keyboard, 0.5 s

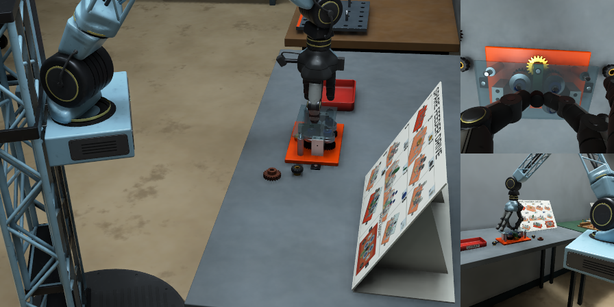R 180 850 1666, -3 100 1, 20 0 98, 14, tips 0 -20 175, 30 99 175, 0 17 178, -30 102 174. Camera 949, -2 50 86, 100 5 0

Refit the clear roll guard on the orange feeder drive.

> a1 f4 x14 thumb 0 -6 4 middle 0 9 9 ring 0 -1 1
